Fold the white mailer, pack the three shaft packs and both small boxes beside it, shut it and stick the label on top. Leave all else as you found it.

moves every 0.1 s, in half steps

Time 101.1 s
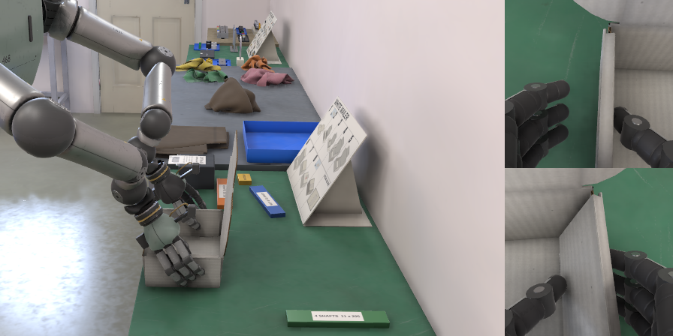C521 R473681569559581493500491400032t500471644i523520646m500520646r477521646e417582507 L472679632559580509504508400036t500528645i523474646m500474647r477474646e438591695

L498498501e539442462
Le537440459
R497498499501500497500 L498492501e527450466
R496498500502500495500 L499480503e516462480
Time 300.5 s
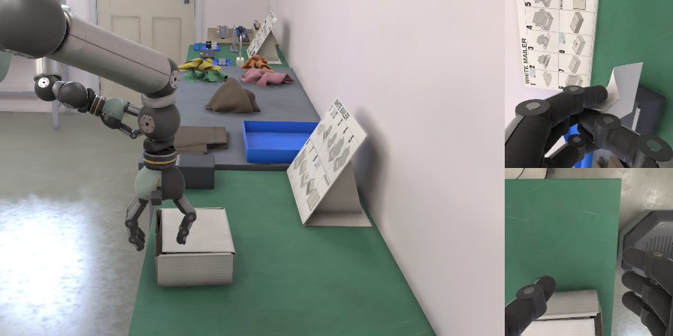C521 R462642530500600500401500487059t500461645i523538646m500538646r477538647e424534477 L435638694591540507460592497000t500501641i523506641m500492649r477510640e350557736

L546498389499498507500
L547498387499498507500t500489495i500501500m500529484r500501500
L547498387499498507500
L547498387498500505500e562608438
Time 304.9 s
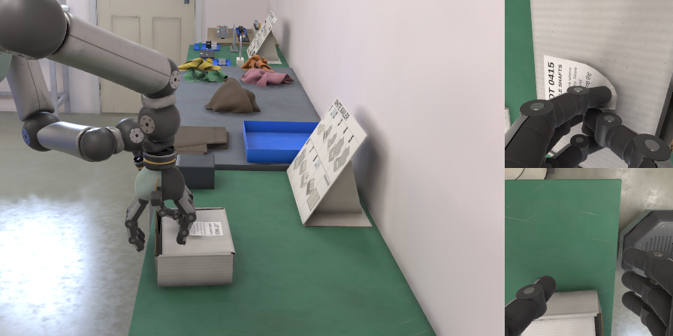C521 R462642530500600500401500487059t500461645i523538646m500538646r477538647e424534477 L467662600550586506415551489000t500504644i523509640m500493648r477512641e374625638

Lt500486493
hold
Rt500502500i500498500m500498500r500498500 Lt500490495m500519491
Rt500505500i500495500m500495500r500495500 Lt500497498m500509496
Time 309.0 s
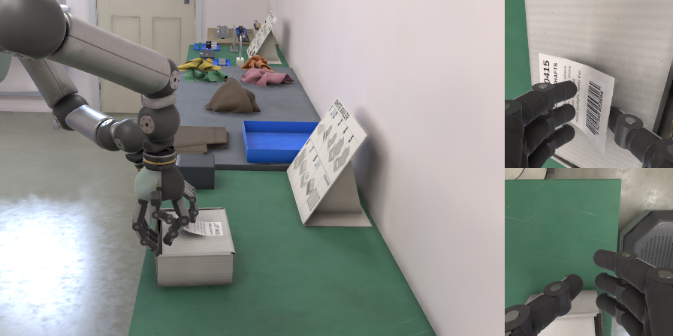C521 R462642530500600500401500487010t500486645i523513647m500513646r477513646e424534477 L467663600550587507414550489024t500522645i523480646m500480647r477480647e384621668

Le503498501
hold
L497498504
L488498500
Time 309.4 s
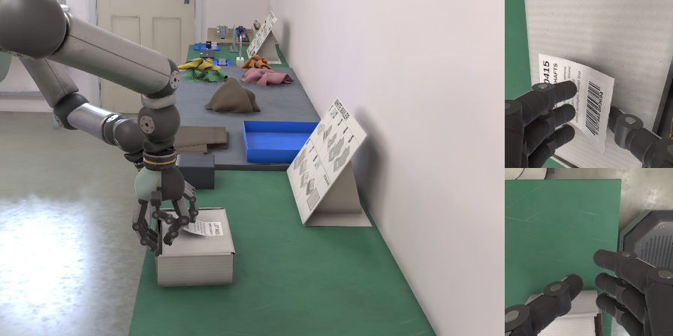C521 R462642530500600500401500487010t500486645i523513647m500513646r477513646e424534477 L467663600550587506414550489024t500522645i523480646m500480647r477480647e384620669

L478494498
L462490498
L452482497501500497500
L459464505502502487500e513484536
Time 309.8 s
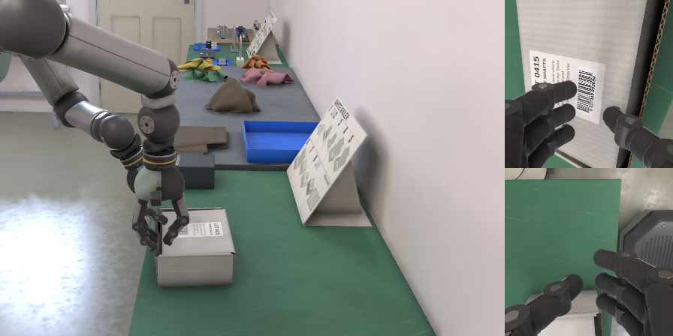C521 R462642529500600500401500487010t500486645i523513647m500513646r477513646e424534477 L458660599551586506415552490024t500522645i523480646m500480647r477480647e384620672

L474450524503506480500e521470557
L488458564500516484500e481474584
R498498505 L494474600498526492500e421490592
R501500518 L497484617498528497500
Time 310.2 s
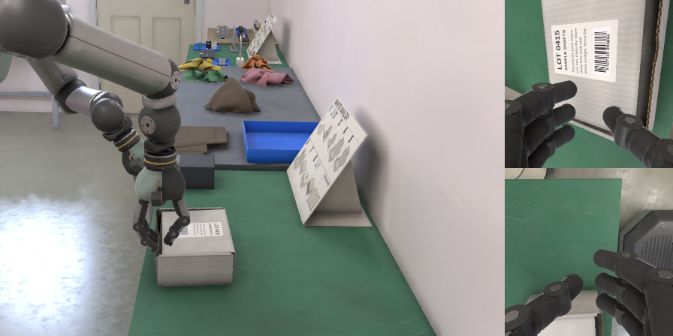C521 R462642530500600500401500487010t500486645i523513647m500513646r477513646e424534477 L457652614560580498420560501024t500522645i523480646m500480647r477480647e379615689

R504502532 L498486618500530496500e380508547
R514510558 L499488620499530494500e404492545
R527516586 L501486625500530496500e434464567
R534518605 L500490624500530496500e454438585
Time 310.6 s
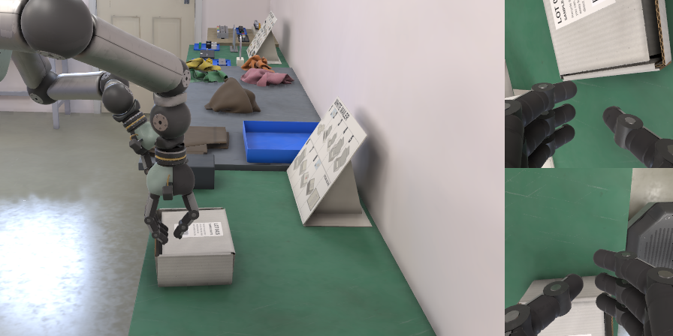C521 R467645545499600500401499487010t500486645i523513647m500513646r477513646e432536487 L457649640561578484424563519024t500522645i523480646m500480647r477480647e357613702

R534520614 L502488618500528496500e465426589
R530520614 L499490588499522498500
R530518611 L496490555499514498500
R530520607 L499494526
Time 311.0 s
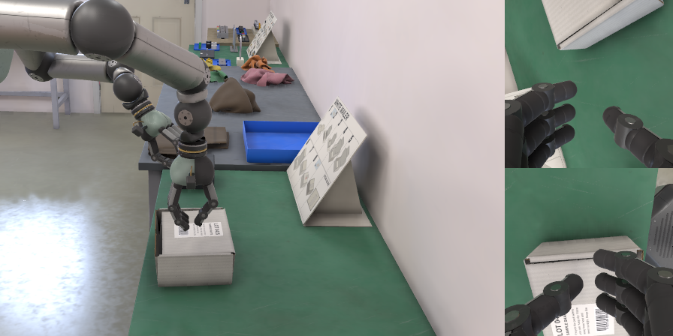C521 R474649570499600499401499487010t500486645i523513647m500513646r477513646e442541510 L457647657559577475429564529024t500522645i523480646m500480647r477480647e351599717

R530520607 L499496507502502499500
R533518608
R530520607 L499498498500500500500
R525522594
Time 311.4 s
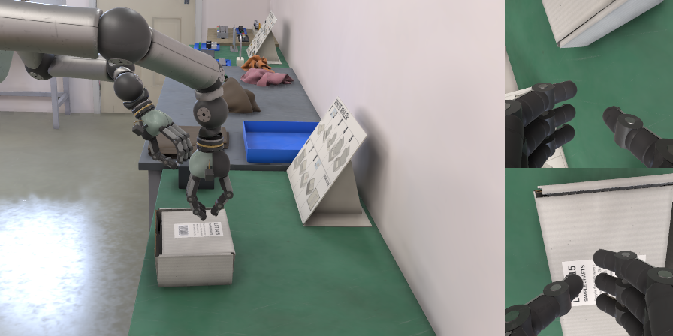C521 R482654594499600500401499487010t500486645i523513647m500513646r477513646e445547536 L457647658559577475429564530024t500522645i523480646m500480647r477480647e351598718

R520526573 L498498497
R512530546
R506534522
R502536503 L498498497
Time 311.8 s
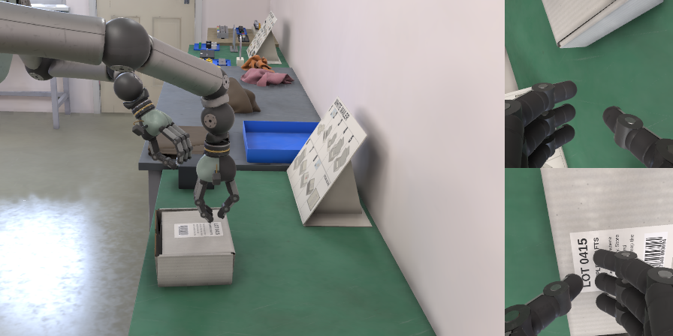C521 R484662603499600500401499487010t500486645i523513647m500513646r477513646e442554552 L457647658559577475429564530024t500522645i523480646m500480647r477480647e351598717

R499536498
R499528498
R497518499
R497506499
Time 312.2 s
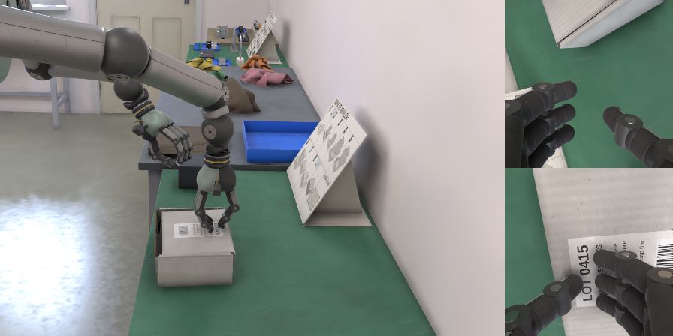C521 R485667603499600500401499487010t500486645i523513647m500513646r477513646e441559555 L457647658559577475429564530024t500522645i523480646m500480647r477480647e351598717

hold
R498500497
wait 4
Rt500499501 L498498497
hold
hold
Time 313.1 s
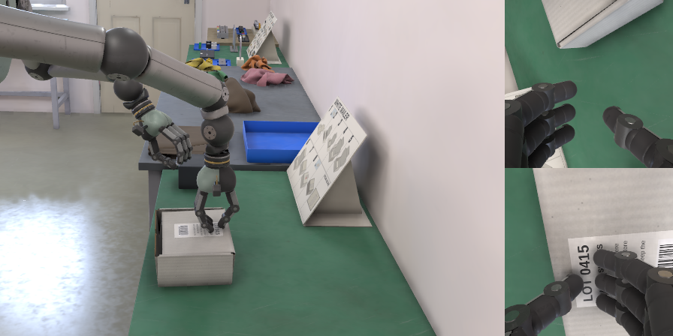C521 R485667603500600500401500487009t500486645i523513647m500513646r477513646e441559554 L457647657559577475429564530024t500522645i523480646m500480647r477480647e351599717

R496502497
R496506497500502500500
Rt500498501
R495506496
L501500497
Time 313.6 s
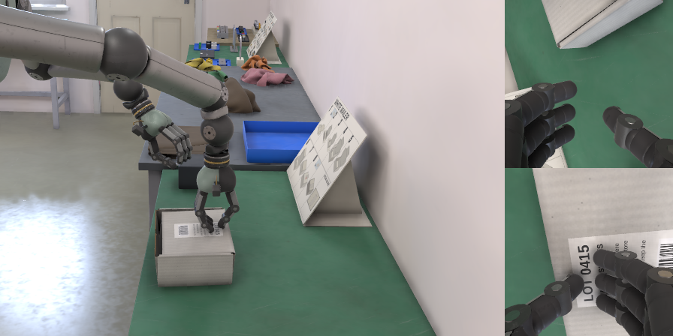C521 R485667603500600500401500488009t500486645i523513647m500513646r477513646e441559554 L457647657559577475429564530024t500522645i523480646m500480647r477480647e351599717

Rt500497501
Rt500495501i500502500m500502500r500502500
R493504495t500490501i500506500m500505500r500506500
R491502496t500485501i500511500m500508500r500509500
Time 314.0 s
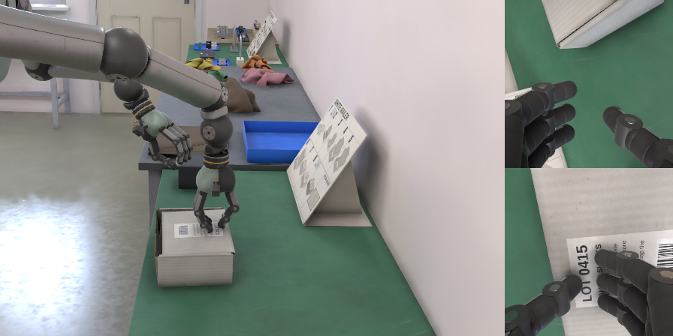C521 R484667603500600500401500488014t500484644i523516646m500516646r477516646e441559554 L457647657559577475429564530024t500522645i523480646m500480647r477480647e351599717

R488502495500500500500t500481501i500513500m500511501r500511501
R488502495t500477500i500512500m500512500r500512500
R485502494t500475499i500511500m500512500r500512500
R485502494500500500500t500474498i500511500m500513500r500513500e503494496
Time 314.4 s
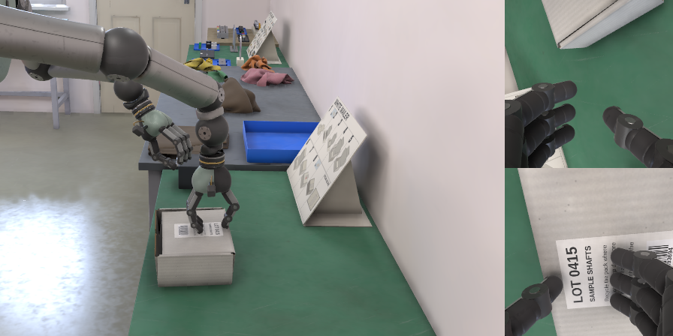C521 R482668603501600500401501488047t500463644i523530647m500528646r477528646e441558551 L457647657559577475429564530024t500522645i523480646m500480647r477480647e351599717

R486502496t500476498i500511500m500514500r500516500
R485502497t500487499i500513500m500517500r500520500
R482502496t500497501i500516500m500520499r500522499
R482502496501500497500t500500502i500519499m500521499r500523498
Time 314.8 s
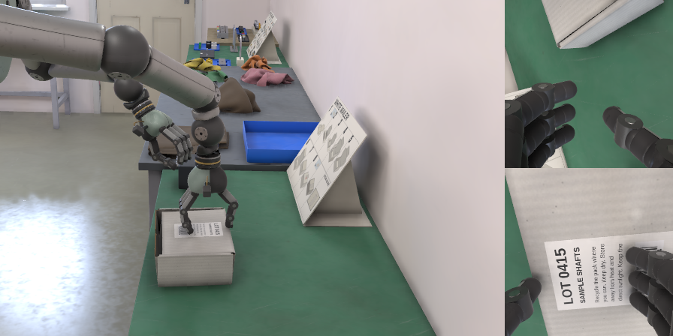C521 R479668602500600500401500488081t500448643i523543646m500547646r477549646e442557550 L457647657559577475429564530024t500522645i523480646m500480647r477480647e351599717

R484502495t500497502i500521499m500517499r500520498
R485502497t500494501i500522498m500508500r500507500
R485500497i500517498m500501500r500499501
R485500497i500507499m500498501r500494502
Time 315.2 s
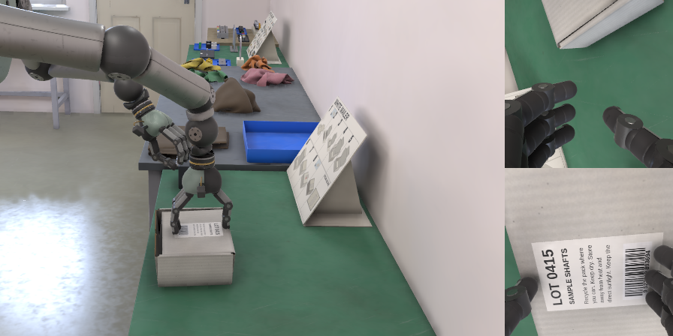C521 R476668602502600500401502487097t500443645i523566645m500558646r477560646e443557547 L457647657559577475429564530024t500522645i523480646m500480647r477480647e351599717

R485500497t500498500i500495501m500497501
R485500497i500490502
R489502497
R492502498
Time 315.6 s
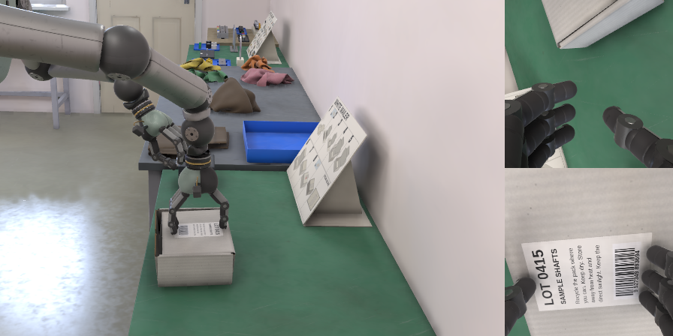C521 R474668602501600500401501488096t500442645i523558646m500556647r477554647e443556546 L457647657559577475429564530024t500522645i523480646m500480647r477480647e351599717

R494502497i500499500r500501500
Rt500503501i500498500m500498500r500499500
Rt500508501i500496500m500496500r500497500
Rt500510501i500495501
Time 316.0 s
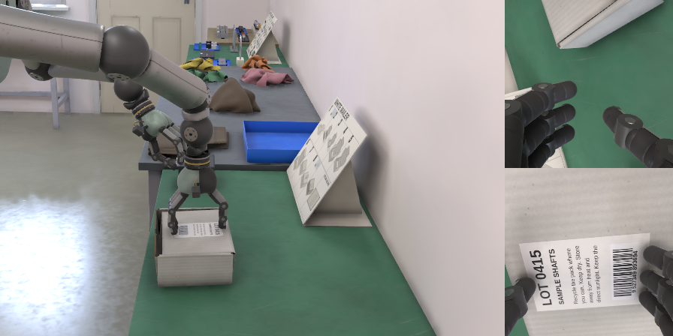C521 R474668602502600500401502488093t500443645i523555646m500553647r477554647e443556545 L457647657559577475429564530024t500522645i523480646m500480647r477480647e351599717

R496500497t500506500i500497500m500499500r500498500
R496494497t500501500i500500501m500499500r500498500
R497482499500500500500t500497500i500502500m500503500r500502500
R499462498
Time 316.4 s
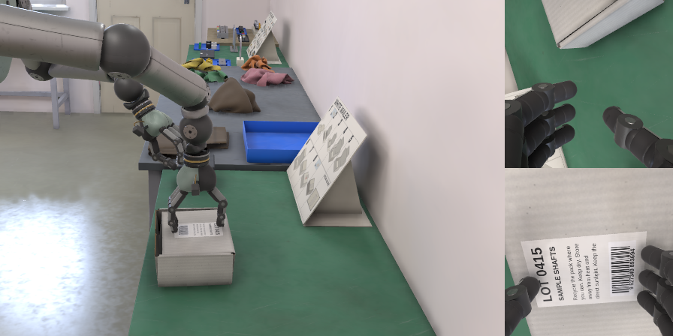C521 R474665602502600500401502487092t500445645i523554647m500554647r477553647e443556545 L457648657559577475429564530024t500522645i523480646m500480647r477480647e351599717

R498448492i500502500r500503500
R493448472
R491454448
R487466416
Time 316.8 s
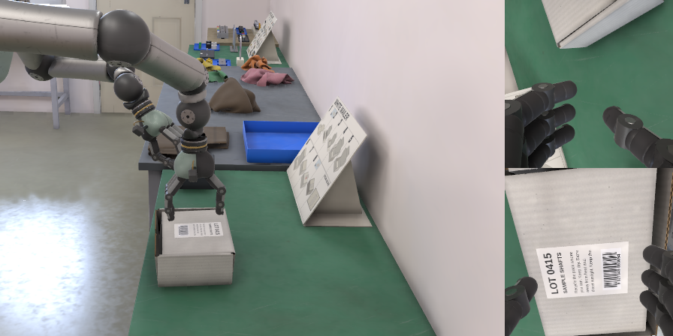C521 R473655594502600500401502488095t500443645i523556647m500556647r477555647e445548536 L457647657559577475429564530024t500522645i523480646m500480647r477480647e351599717

R484474394
R481480384
R479480385499500503500e485476400
R480480387e477476405
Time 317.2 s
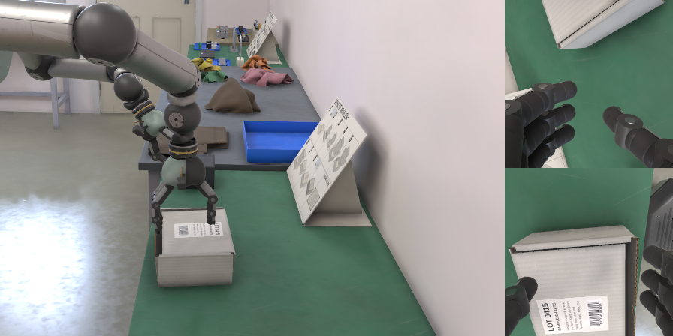C521 R469651569501600500401502488095t500443645i523556647m500556647r477555647e442543512 L457647657559577475429564530024t500522645i523480646m500480647r477480647e351599717

R480480387e470478405
R481480384e462480404 L497498499
R481480384499500503500e457478407
R482482391
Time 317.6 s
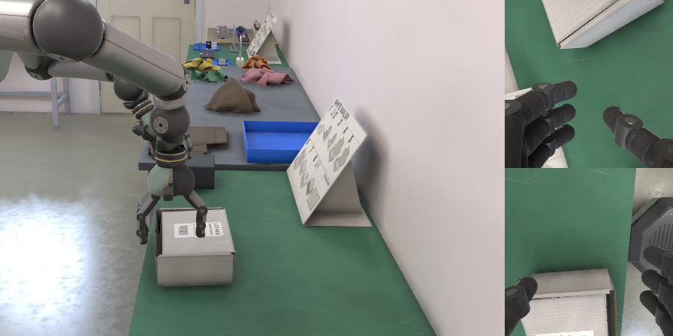C521 R465647545501600500401501488095t500443645i523556647m500556647r477555647e434538491 L457647657559577475429564530024t500522645i523480646m500480647r477480647e351598717

R482484402
R487488427
R492492457
R496494481
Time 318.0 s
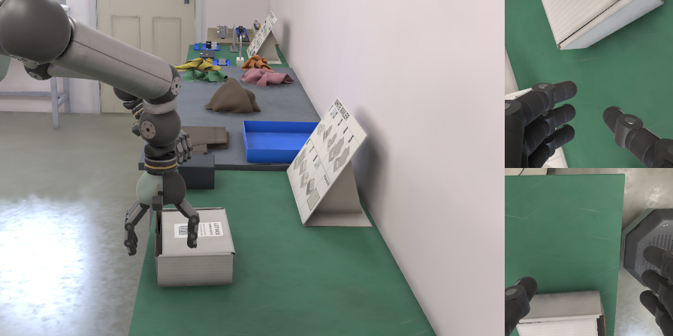C521 R463644531500600500401500488095t500443645i523556647m500556647r477555647e425536478 L457647657559577475429564530024t500522645i523480646m500480647r477480647e351598717

R497498495
hold
hold
hold
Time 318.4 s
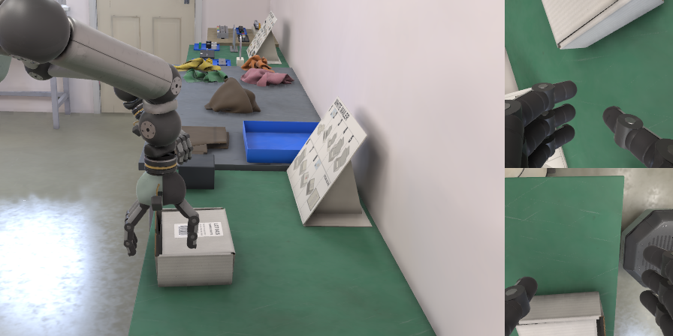C521 R463644531500600500401500488095t500443645i523556647m500556647r477555647e425536478 L457647657559577475429564530024t500522645i523480646m500480647r477480647e351598717

hold
hold
hold
hold
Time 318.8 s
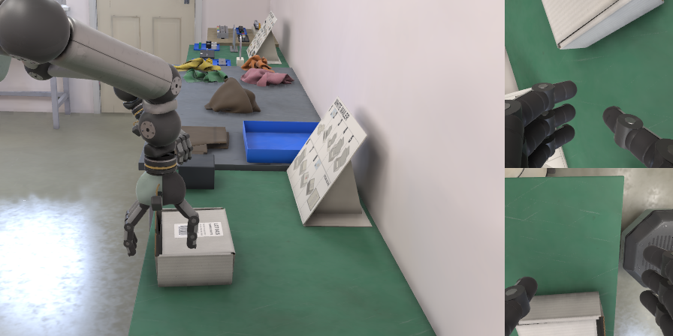C521 R463644531500600500401500488095t500443645i523556647m500556647r477555647e425536478 L457647657559577475429564530024t500522645i523480646m500480647r477480647e351598717

hold
hold
hold
hold
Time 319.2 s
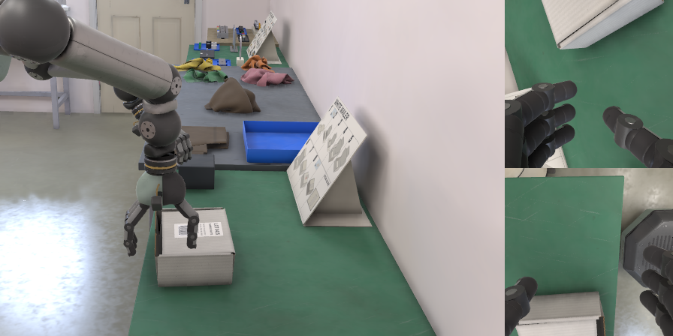C521 R463644531500600500401500488095t500443645i523556647m500556647r477555647e425536478 L457647657559577475429564530024t500522645i523480646m500480647r477480647e351598717

done
